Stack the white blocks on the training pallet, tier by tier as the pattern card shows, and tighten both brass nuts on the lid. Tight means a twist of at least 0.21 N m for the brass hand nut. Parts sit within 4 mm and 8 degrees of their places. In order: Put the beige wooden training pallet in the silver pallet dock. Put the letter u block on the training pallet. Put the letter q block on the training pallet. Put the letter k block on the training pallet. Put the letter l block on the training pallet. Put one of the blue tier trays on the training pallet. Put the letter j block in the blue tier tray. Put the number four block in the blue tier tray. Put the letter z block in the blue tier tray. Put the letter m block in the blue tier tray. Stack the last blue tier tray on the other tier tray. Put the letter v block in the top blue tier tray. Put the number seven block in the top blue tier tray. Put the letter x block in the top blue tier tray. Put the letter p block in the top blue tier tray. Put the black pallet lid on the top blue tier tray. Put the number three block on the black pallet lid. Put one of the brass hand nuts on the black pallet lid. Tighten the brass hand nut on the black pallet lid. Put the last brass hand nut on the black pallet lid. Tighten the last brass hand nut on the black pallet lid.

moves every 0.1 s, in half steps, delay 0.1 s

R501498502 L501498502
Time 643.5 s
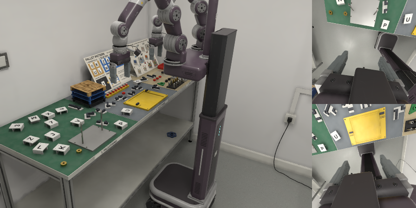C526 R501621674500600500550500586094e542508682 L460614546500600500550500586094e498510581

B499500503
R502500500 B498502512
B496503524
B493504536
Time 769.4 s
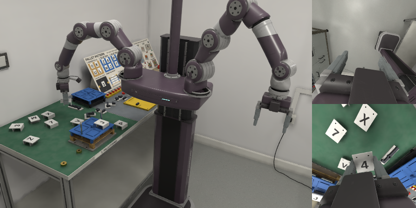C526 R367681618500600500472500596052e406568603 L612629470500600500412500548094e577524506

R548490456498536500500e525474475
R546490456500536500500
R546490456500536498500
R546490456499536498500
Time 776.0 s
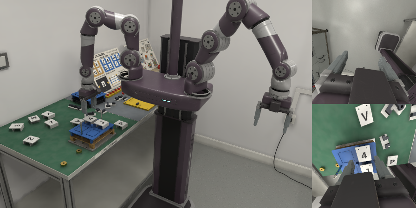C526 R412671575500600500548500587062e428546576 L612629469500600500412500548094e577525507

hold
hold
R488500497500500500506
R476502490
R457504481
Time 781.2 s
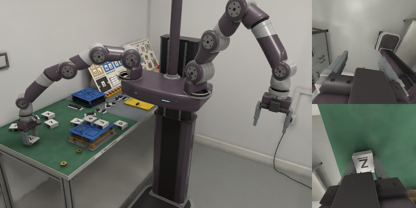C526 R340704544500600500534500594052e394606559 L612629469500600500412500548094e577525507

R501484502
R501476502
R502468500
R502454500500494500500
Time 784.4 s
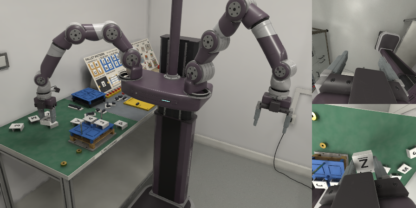C526 R365675549500600500402500518052e406564562 L612629469500600500412500548094e577525507

R523496508500466500500
R521496505500466500500
R521494505500464498500
R523494506500464498500
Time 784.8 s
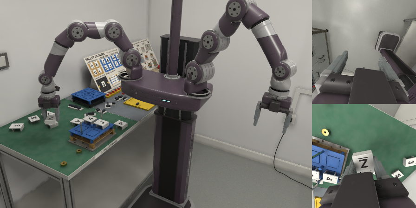C526 R370674550500600500400500491052e409561562 L612629469500600500412500548094e577525507

R523494508500466500500
R523494508498466500500
R523496506498464500500
R521496505500464500500
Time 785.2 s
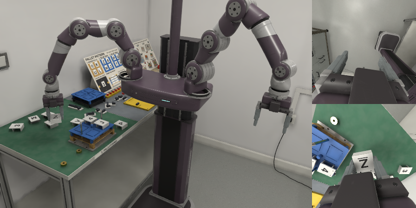C526 R374673551500600499406500465052e411558563 L612629469500600500412500548094e577525507

R521496505500464500500
R521496505500464500500
R521496505500466500500
R523494506500466498500
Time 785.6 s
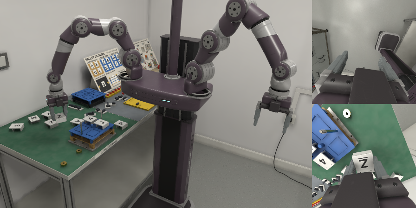C526 R379673552500600500419500441052e413556563 L612629469500600500412500548094e577525507

R525494506500464500500
R529494507500464500500
R533494508500466500500
R548490512500468500500
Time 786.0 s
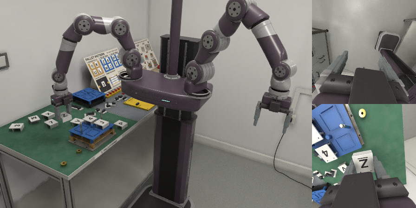C526 R386672553500600500440500420052e417553564 L612629469500600500412500548094e577525507

R564490516500474498500
R570502516500486498500
R566520515
R545536509
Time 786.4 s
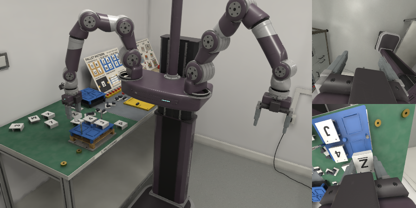C526 R400673556500600500451500413052e422550564 L612629469500600500412500548094e577525507

R521544505
R506540501
R501532502
R500522502
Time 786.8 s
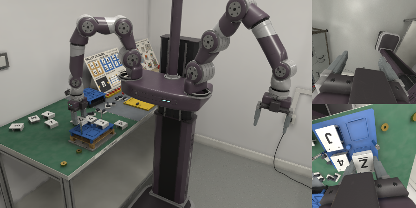C526 R403680556501600500450500413052e420555563 L612629469500600500412500548094e577525507

R500516500
R500510500
hold
R500502502
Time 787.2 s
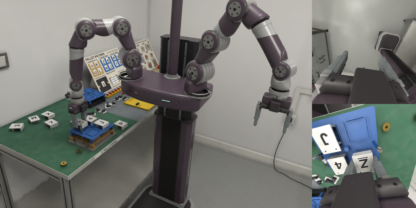C526 R403684557501600500450500413052e418559562 L612629469500600500412500548094e577525507

R500500502500498500500
hold
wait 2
R500500502
R499502504
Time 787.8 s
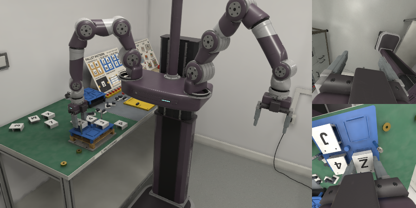C526 R403684557501600500451500413052e418559562 L612629469500600500412500548094e577525507

R497504503
R497504503
R500504502
R500506500500498502500
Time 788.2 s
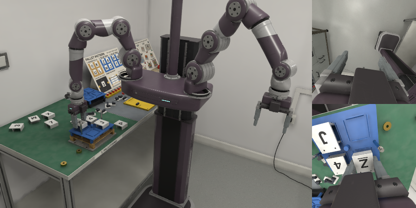C526 R402685557501600500451500413052e417559562 L612629469500600500412500548094e577525507

R500508500
R500508502
R500506502
hold
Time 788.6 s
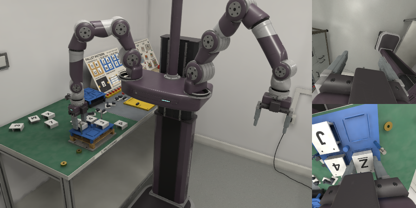C526 R402687557500600500452500412052e416561562 L612629469500600500412500548094e577525507

R500502500
R500502500
R500504502
R500504502
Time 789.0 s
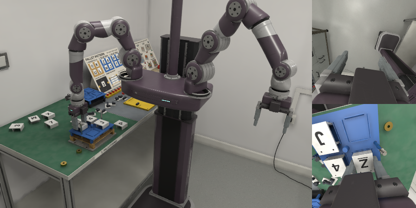C526 R402687557500600500452500412052e416562562 L612629469500600500412500548094e577525507

hold
hold
hold
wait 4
R500500500500500500515
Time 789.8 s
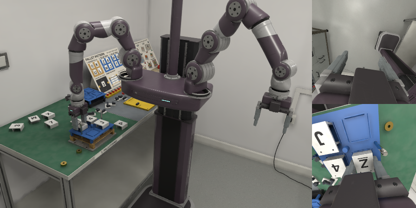C526 R402688557500600500452500412052e416562562 L612629469500600500412500548094e577525507

R500500500500500500510
hold
hold
R500496502
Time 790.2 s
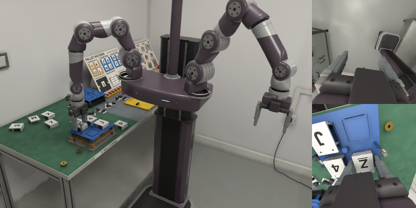C526 R402688557500600500452500412062e416562562 L612629469500600500412500548094e577525507

R500490502
R500482502
R500468500
R500456500
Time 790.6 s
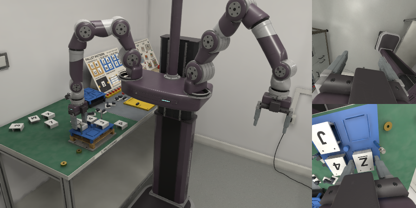C526 R402684557500600500452500412062e418558562 L612629469500600500412500548094e577525507

R501452502
R500456502
R500468502
R500482500
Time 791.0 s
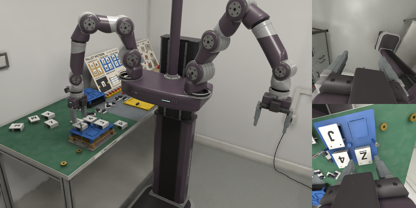C526 R402675557500600500452500412062e422552564 L612629469500600500412500548094e577525507

hold
hold
R500498502
R500498502
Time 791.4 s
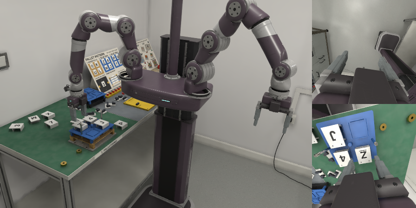C526 R402674557500600500452500412062e423550564 L612629469500600500412500548094e577525507

hold
R498500501
hold
hold
R492500506
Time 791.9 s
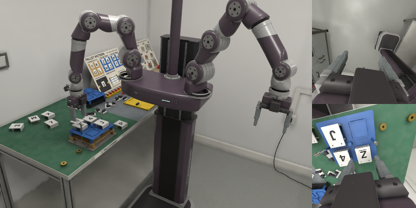C526 R402674557500600500452500412062e423550564 L612629469500600500412500548094e577525507

R483502510
R466504518
R452506527500502500500
R433510537501506502500
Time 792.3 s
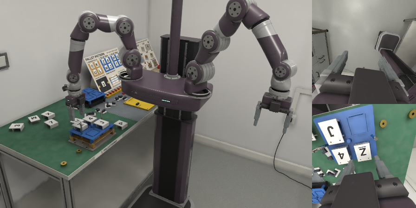C526 R398674559500600500452500412062e420551566 L612629469500600500412500548094e577525507

R417512543504510507500
R409512549507516512500
R404510552509518515500
R404510552511520515500
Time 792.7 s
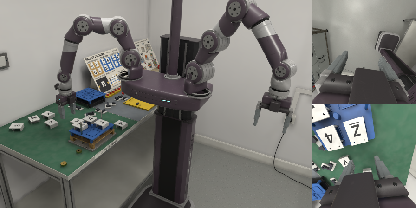C526 R382677568496600502445500416062e413556571 L612629469500600500412500548094e577525507

R404510552513520516500
R404510554513520516500
R404510554513520516500
R406510555513520514500
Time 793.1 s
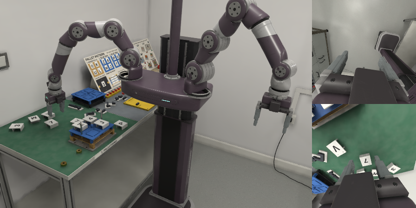C526 R362680579488599511434500425062e407564576 L612629469500600500412500548094e577525507

R406510555513520514500
R404510552512516511500
R407510551508512510500
R409512549
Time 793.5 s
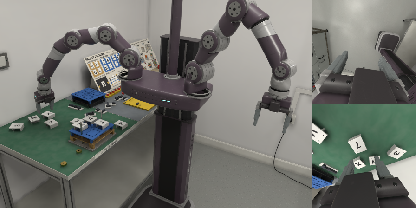C526 R342682591483596521424501435062e399576579 L612629469500600500412500548094e577525507

R410516547
R424526541501500502500
R443536531
R464540520
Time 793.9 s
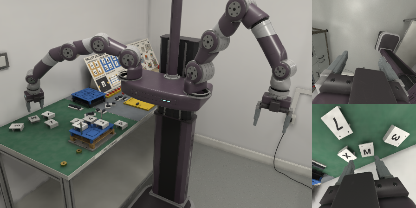C526 R324687601482596523422501437062e392593584 L612629470500600500412500548094e577525507

R479538509
R491530504
R498522501
R500514502
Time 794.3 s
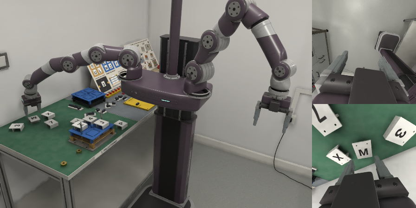C526 R318695604482596523422501437062e390608586 L612629470500600500412500548094e577525507

R500508500
hold
hold
R500498500
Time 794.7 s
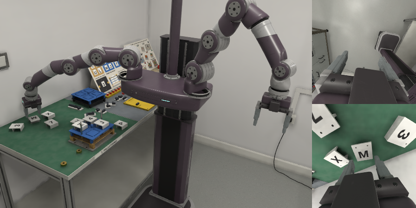C526 R318697604481595524422500437062e391611586 L612629470500600500412500548094e577525507

hold
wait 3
R502498499
R504498499
hold
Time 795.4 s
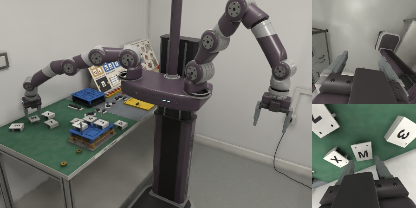C526 R318697604481595524422500437062e391611586 L612629470500600500412500548094e577525507

hold
hold
R500500498
R500504498
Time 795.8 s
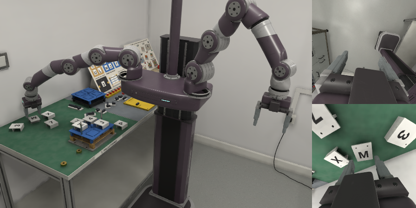C526 R318697604481595524422500437062e391611586 L612629470500600500412500548094e577525507

R500508498
R500512498
R498516500
R500522500
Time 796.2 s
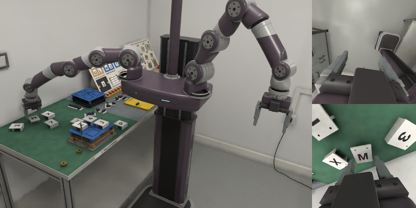C526 R318699603481595524422500437062e391613585 L612629470500600500412500548094e577525507

R502520500e502524499
R502514500
R500508500
R500504500
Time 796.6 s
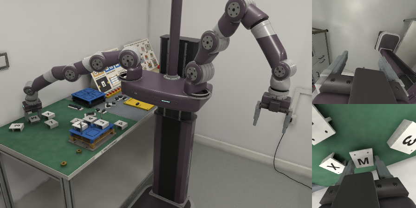C526 R318704603481595524422500437062e392620585 L612629470500600500412500548094e577525507

R502502500
hold
hold
hold
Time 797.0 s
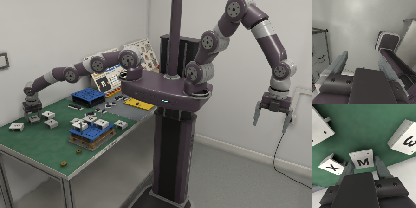C526 R318704603481595524422500437062e392621585 L612629470500600500412500548094e577525507

R502498500500500500460
R502498500500500500460
R502498500500500500460
R500498500500500500490
R500498500500500500490
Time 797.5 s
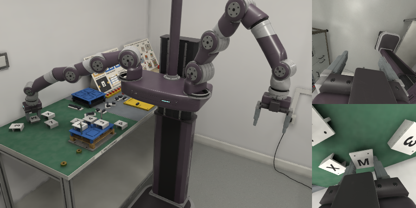C526 R318704604481595524422500437052e392621585 L612629470500600500412500548094e577525507

R502498500500500500490
hold
hold
hold
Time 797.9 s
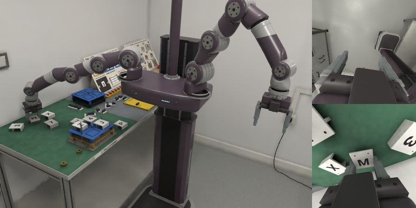C526 R318704604481595524422500437052e392622585 L612629470500600500412500548094e577525507

hold
R500496500
R500494500
R500490500e494470500
R502484500
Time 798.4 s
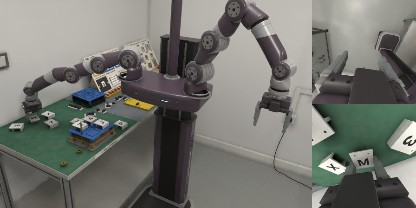C526 R318703604481595524422500437052e392620585 L612629470500600500412500548094e577525507

R502476500
R502468500
R502458499
R507446498500500500500
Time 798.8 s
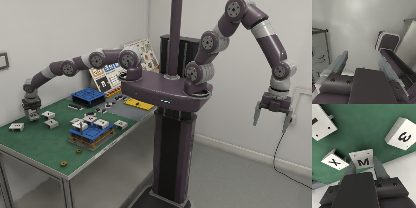C526 R318699604481595524422500437052e390612585 L612629470500600500412500548094e577525507

R523436491
R541432484500502500500
R557438479500514498500
R564450477499526498500
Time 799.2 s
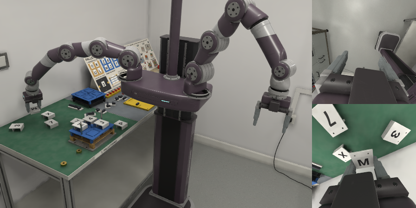C526 R323686601480595524421499438052e390592584 L612629470500600500412500548094e577525507

R559468480499532498500
R550480484501534496500
R541486486501536496500
R536490486500538498500
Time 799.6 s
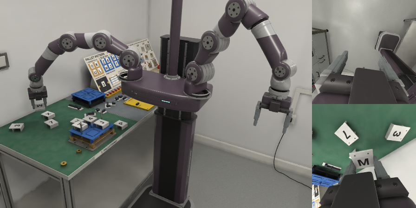C526 R335679597487595528409500458052e393578581 L612629469500600500412500548094e577525507

R536490488500538500500
R533490490500536500500
R535490490500536498500
R535490490500536498500
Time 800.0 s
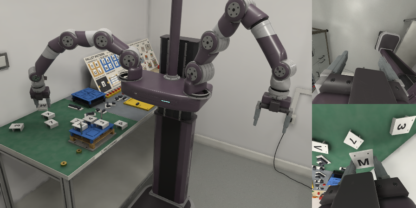C526 R342677594495595531401500485052e395575578 L612629469500600500412500548094e577525507

R534490488500536500500
R532490487498536500500
R534490488499536498500
R533490490500536498500
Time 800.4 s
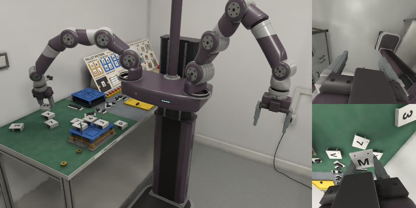C526 R349676591503595530401500512052e396572576 L612629469500600500412500548094e577525507

R534492488500536498500
R534492488500536500500
R534490486500536500500
R534490486500536500500
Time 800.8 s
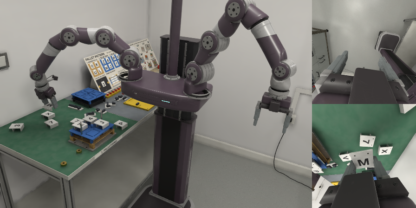C526 R357674588512595529409500541052e398569575 L612629469500600500412500548094e577525507

R532490487498534500500
R532490487499534498500
R534490488500536498500
R534490488500536498500
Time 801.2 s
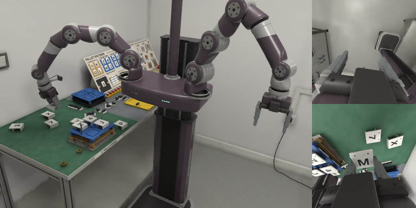C526 R364672585520595524423500564052e399566574 L612629469500600500412500548094e577525507

R532490487500536500500
R530490487500536500500
R533490486498536500500
R533490486498536500500
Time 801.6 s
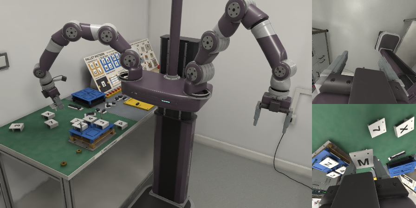C526 R370670582525595519440499580052e401564575 L612629469500600500412500548094e577525507

R533490486500536498500
R531490485500536498500
R531490485498536500500
R531492485498536500500
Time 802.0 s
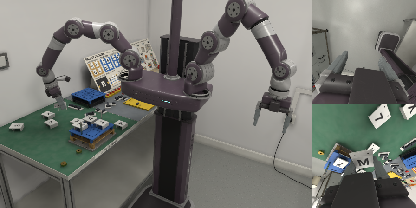C526 R377668579529595510467500594052e403559575 L612629469500600500412500548094e577525507

R531492485500534500500
R531492483500534498500
R530492481499536498500
R530494481498536500500
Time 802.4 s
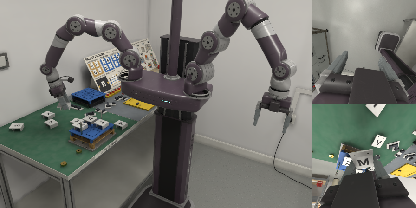C526 R384667575531595503493500600052e406556576 L612629469500600500412500548094e577525507

R529494483500536500500
R529494483500536500500
R530494481498536500500
R530494479498536500500
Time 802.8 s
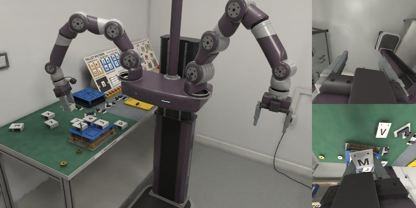C526 R389666571531595495517500599052e409554576 L612629469500600500412500548094e577525507

R535492476500536498500
R543492470500534498500
R553492460498530500500
R566490453498522500500
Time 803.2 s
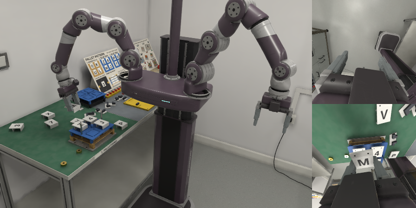C526 R397665565529595488542499591052e413550575 L612629470500600500412500548094e577525507

R573488446498512500500
R576490445
R578494445
R572500450
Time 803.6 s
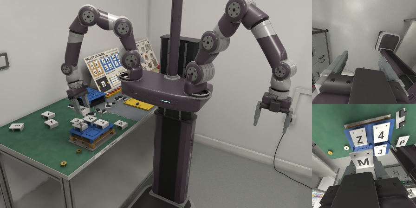C526 R413663553527595485549500587052e421544569 L612629469500600500412500548094e577525507

R557522461
R539546475
R517556488498500500500
R503552497
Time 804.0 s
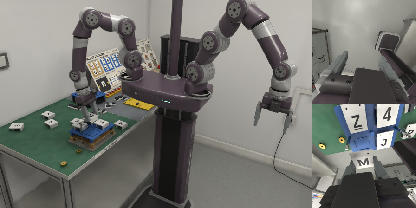C526 R424669545528595485549499587052e424547562 L612629469500600500412500548094e577525507

R500542502
R500534502
R500528502
R500524502
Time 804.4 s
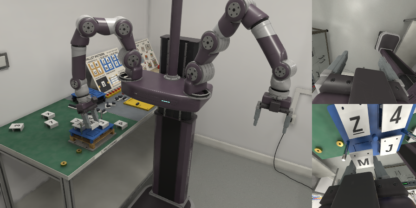C526 R424678545528595484549500587052e421555560 L612629469500600500412500548094e577525507

R498518500
R500514500
R500508500
R500504502
